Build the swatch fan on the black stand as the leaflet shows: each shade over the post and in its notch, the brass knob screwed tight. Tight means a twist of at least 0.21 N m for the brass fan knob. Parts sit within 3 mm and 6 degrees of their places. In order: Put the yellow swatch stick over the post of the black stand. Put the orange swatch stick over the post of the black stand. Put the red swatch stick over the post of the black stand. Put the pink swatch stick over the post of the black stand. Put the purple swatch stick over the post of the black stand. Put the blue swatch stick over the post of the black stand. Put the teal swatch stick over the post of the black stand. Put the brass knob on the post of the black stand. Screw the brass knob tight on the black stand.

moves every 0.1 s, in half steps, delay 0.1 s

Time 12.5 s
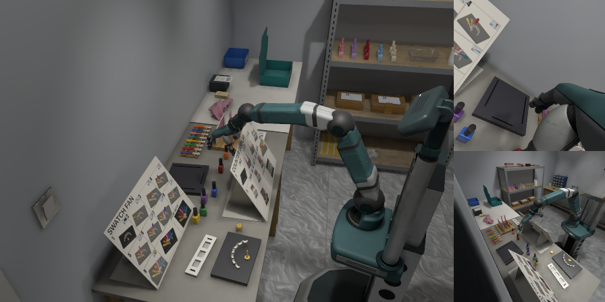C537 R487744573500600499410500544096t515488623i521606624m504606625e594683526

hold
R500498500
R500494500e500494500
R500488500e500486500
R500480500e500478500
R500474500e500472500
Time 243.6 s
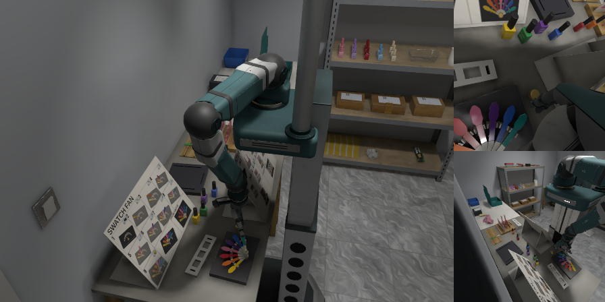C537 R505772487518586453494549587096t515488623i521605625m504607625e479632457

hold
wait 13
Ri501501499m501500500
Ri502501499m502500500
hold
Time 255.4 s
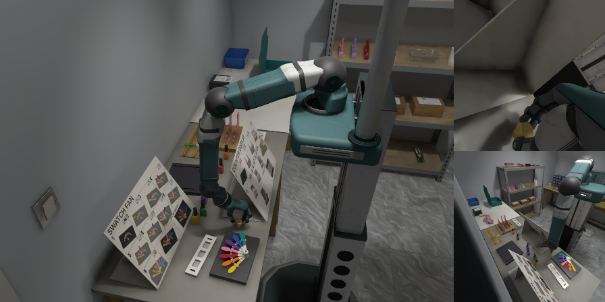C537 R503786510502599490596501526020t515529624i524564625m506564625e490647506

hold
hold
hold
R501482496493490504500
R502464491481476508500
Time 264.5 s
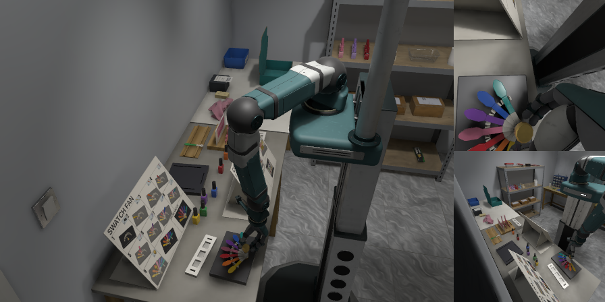C537 R510778471446580474572560534038t516520624i524574625m506573626e507632462

Rt500504500i500496500m500494500
Rt500504500i500495500m500494500
Rt499504500i500495500m500494500
Rt499504500i500495500m500494500
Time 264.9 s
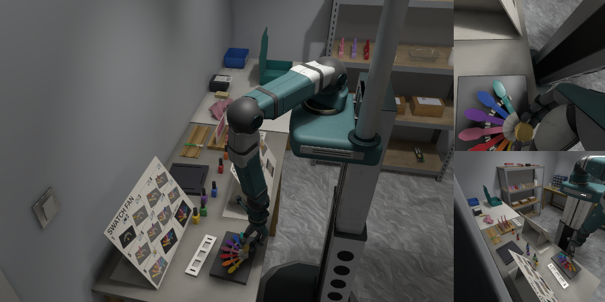C537 R510778471446580474572560534028t516524624i524569625m506566626e507632462

Rt500505500i500495500m500499499
Rt500502500i501500500
Rt501509498i500496499m500493497
Rt502518494i499492497m500488495
Ri498491497
Rt501518494i498491497m499487495
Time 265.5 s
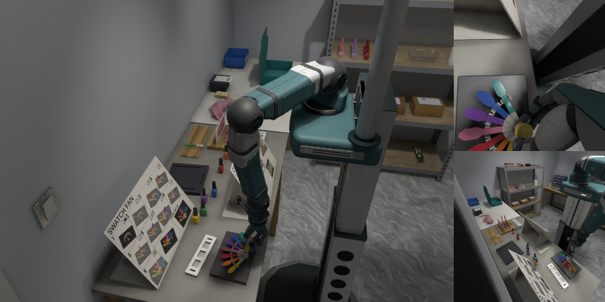C537 R510778471446580474572560534020t515529624i524564625m507564626e507632462

hold
hold
R500498500500504500500t502519494i499491497m500487495
R501500498500522500500i499490497
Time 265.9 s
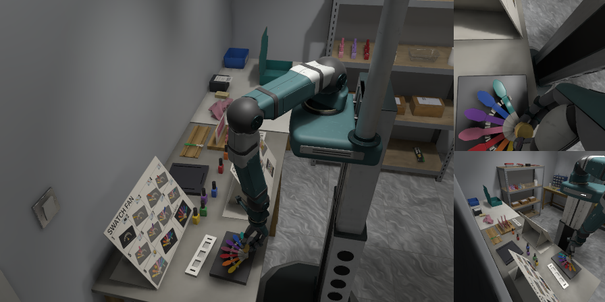C537 R510778471446580474572560534020t515529624i523564625m506564626e507632462

R501500496500546500500t502520494m500486495
R501500494500572500500t502522492i498489496m499485494
R498500492500594500500t502525491i498488496m499484493
R496500491500604500500
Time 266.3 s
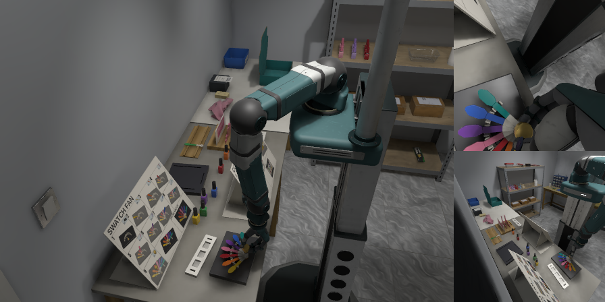C537 R510778471440580498580560503019t515529624i524563625m506564626e509631460

R496500491500606500500
R494500491500606500500
R492500494500606500500
R491500496500606500500
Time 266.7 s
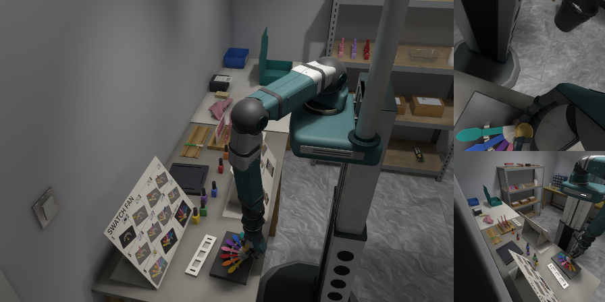C537 R509778470456580541558560446019t515529624i524564625m507564626e510631459

R491500498500606500500
R490500500500604500500
R490500502500606500500
R491500504500606500500
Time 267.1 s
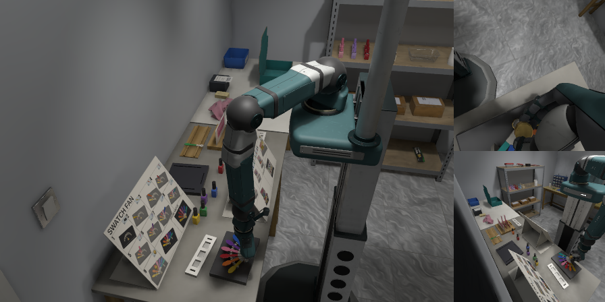C537 R509778470497580560503560420019t515530624i524564625m507564626e507631462

R491500506500606500500
R492500508500604500500
R494500510500604500500
R496500509500606500500
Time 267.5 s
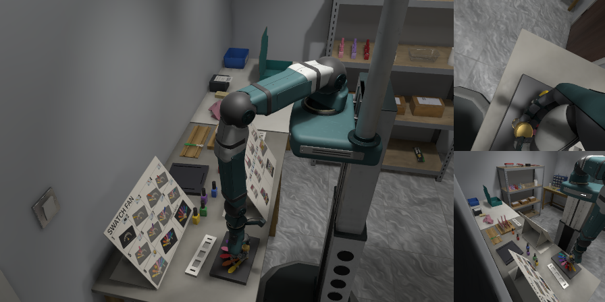C537 R508778470541580545446560441019t515530624i524564625m507564626e503631468

R498500511500606502500
R499500513499604502500
R501500512499604502500
R503500512500606500500
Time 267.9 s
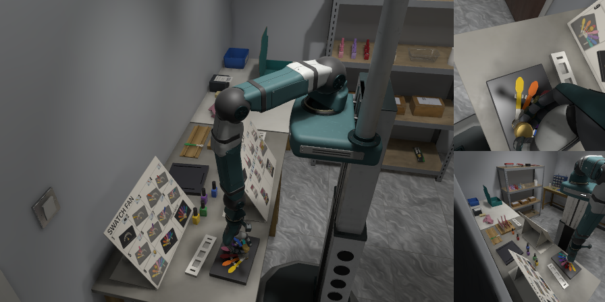C537 R508778471560580503420560496019t515530624i524564625m507564626e499631473

R505500511500606500500
R506500509500604500500t503523492
R508500508500604500500
R510500506500604500500
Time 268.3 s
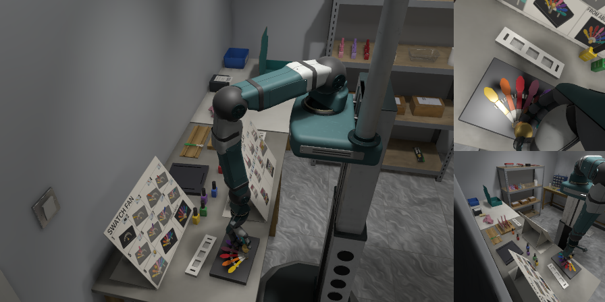C537 R508778471545580460441560554019t515530624i524564625m507564626e498631476

R511500504500606500500
R511500502500606500500
R510500500500604500500
R510500498500604500500
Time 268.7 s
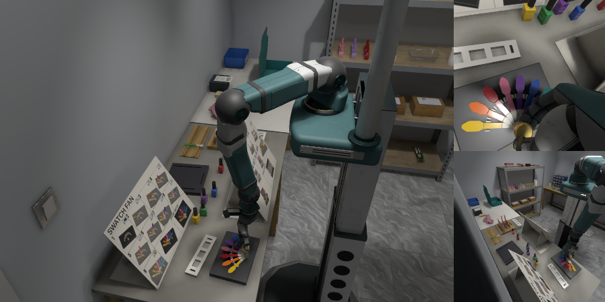C537 R509778471503580440496560580019t515530624i524564625m507564626e499632473

R509500496500602500500
R507500494500584500500
R503500495501560498500
R501500498501532498500
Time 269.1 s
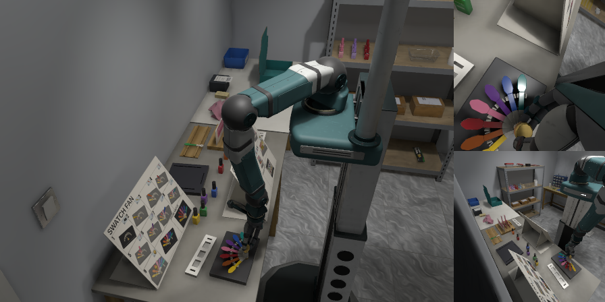C537 R510778471464579451546561565018t515530624i524564625m507563626e504632467

hold
hold
hold
R498498500t501512497i499493498m499492497
R498496500500496500500t499500500i500499500m500499500
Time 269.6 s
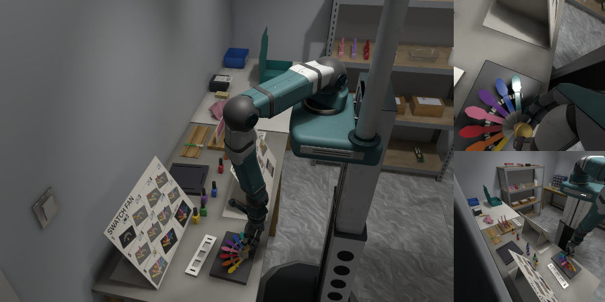C537 R510778471461580454552560560019t515530624i524564625m507563626e505632465

R497494503500476500500t500498500i500502500m500502500
R495490503500452500500t500496500i500504500m500504500
R491492504500424500500t500489500i500509499m500511498
R489496505500400500500t500488500i499512499m500513498
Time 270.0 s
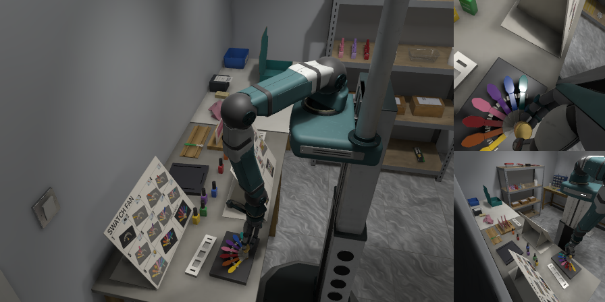C537 R509777471473580446535560571027t515527624i525570626m506569627e503631467

R488500503500390500500m500511498
R489500498500388500500i499503500m500503500
R491500496500386500500m500498500
R490500494500386500500
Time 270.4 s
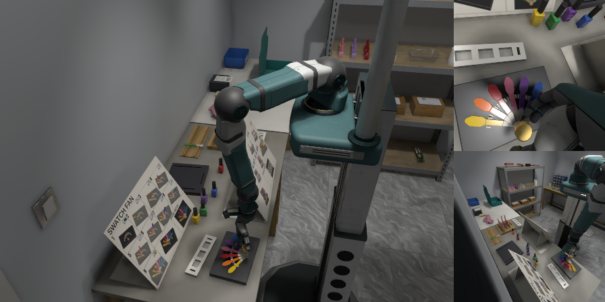C537 R509777471520580443473560575048t515516624i524579625m506580625e499630474

R492500494500388500500
R494500491500388500500
R496500491500386500500
R498500490500386500500
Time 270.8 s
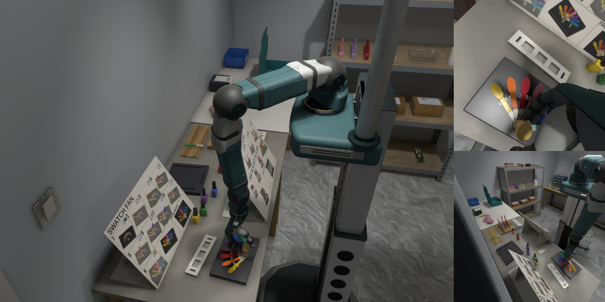C537 R508777471556580477426560530047t515516624i523578625m506578625e498630476

R500498490500388500500
R504498489500388500500
R504500489500388500500
R506500490500388500500
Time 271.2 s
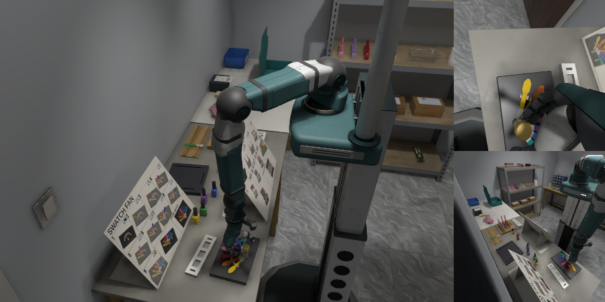C537 R509777470554580527428560464046t515516624i523578625m506578625e500629472

R508500492500388500500
R511500495500388500500
R512500497500388500500
R512500499500388500500
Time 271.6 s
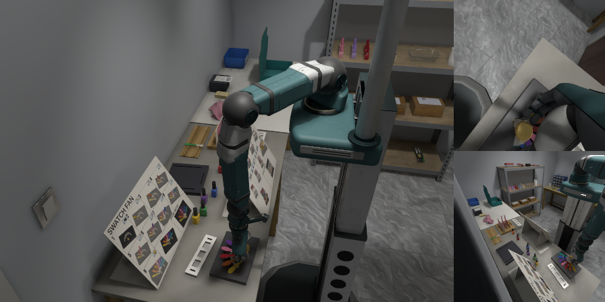C537 R509777470516580558478560423046t515516624i523578625m506578625e505629465

R511500502500388500500
R509500504502388500500
R510500508501388498500
R508500508500388500500
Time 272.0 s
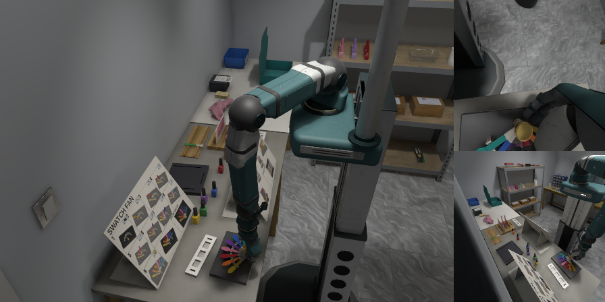C537 R509777470468580551543560433046t515516624i523578625m506578625e509629460

R509500510500388500500
R505500511500388500500
R503502512500388500500
R500504510500392500500
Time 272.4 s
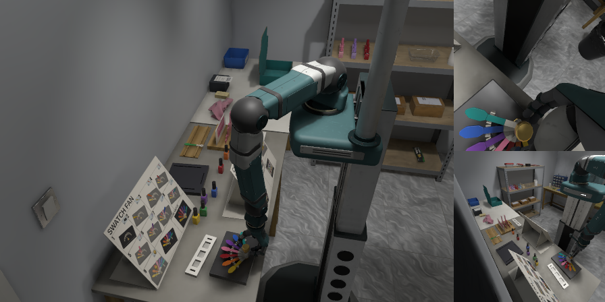C537 R510777471441580510579560486046t515516624i523578625m506578625e510630459

R500506508500410500500
R499506506500436500500
R499504504500466500500
R498502500500488500500
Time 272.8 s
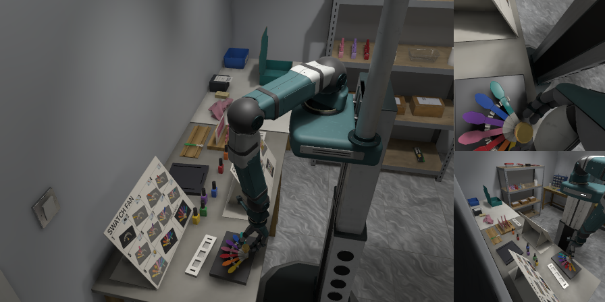C537 R510778471445580476573560532046t515516624i523578625m506578625e508632461

R500500500
hold
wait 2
Rt500504500i500495500m500496500
hold
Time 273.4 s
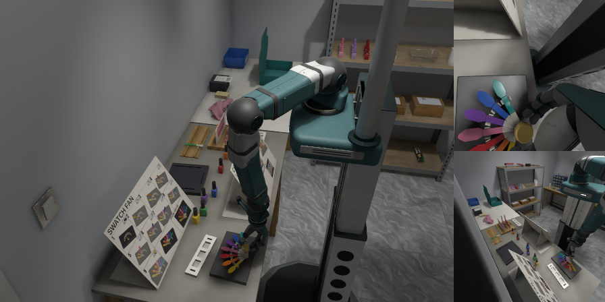C537 R510778471446580475572560534046t515516624i523578625m506577625e507632462

Rt500504500m500496500
Rt500504500i500496500m500496500
Ri500496500m500496500
Rt500503500i500496500m500496500
Rt500503500i500496500m500496500
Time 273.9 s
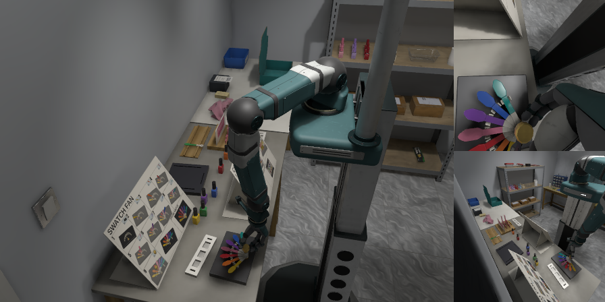C537 R510778471446580475572560534034t515521624i523571625m506571625e507632462

Rt500503500i500496500m500496500
Rt500503500i500496500m500496500
Rt500503500i500496500m500496500
Rt500503500i500496500m500496500
Rt500503500i500501500m500501500
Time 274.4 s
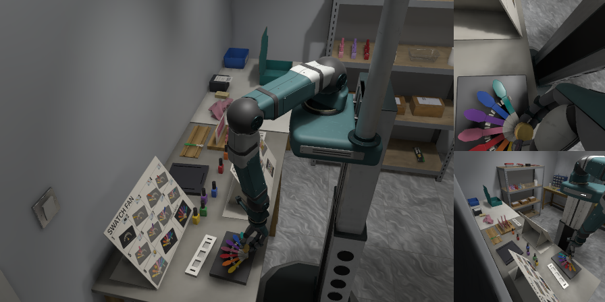C537 R510778471446580475572560534023t515526624i524564625m506564625e507632462

Rt500503499i500498499m500498499
Rt501513497i499493498m500494497
Rt502521493i498488496m499488495
Rt502523492i498488496m499488495
Ri498488496m499487495
Rt502522493
hold
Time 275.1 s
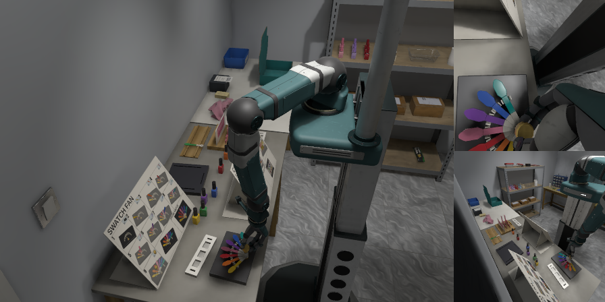C537 R510778471446580474572560534019t516529623i523563625m506564625e507632462

Rm500488495
R500500500500512500500
R501498498500534500500
R503498493500564500500
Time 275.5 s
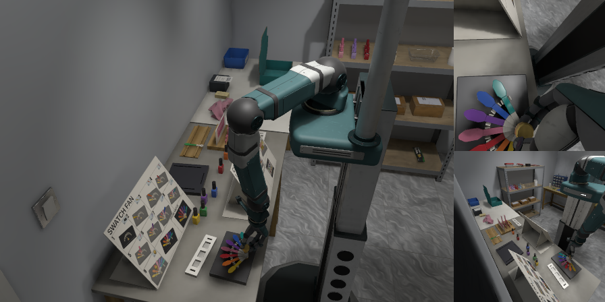C537 R510778471445580476573560532019t515529624i523563625m506563625e508632461

R502500489502592500500
R499500488501608498500
R497498488500610500500
R494500491500612500500
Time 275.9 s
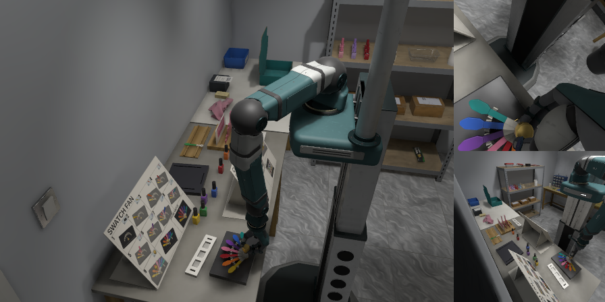C537 R510778470441580513578560483019t516529624i523563625m506563625e510631459

R492500492500612500500
R490498494500612500500
R489498496500612500500
R489500498500614500500
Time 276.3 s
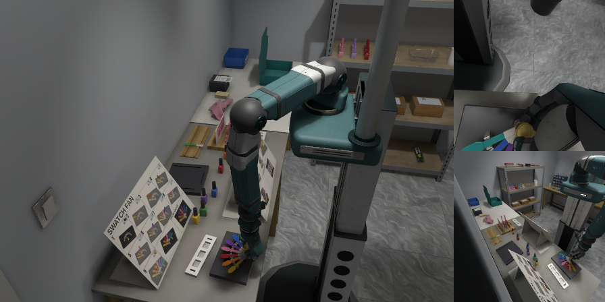C537 R509778470470580552540560431019t516530623i523564625m506564625e509631460

R490500500500614500500t501521493i499487496
R488500503499612502500
R491500506499612502500
R492498508500612502500
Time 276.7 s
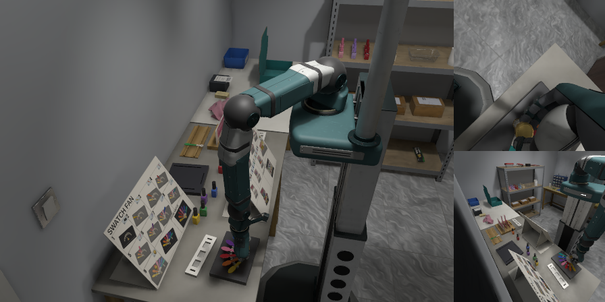C537 R509778470519580558476561424019t515530624i524563625m506564625e505631465

R492500510500612500500
R494500512499612502500
R496500511499612502500
R499500513500612500500
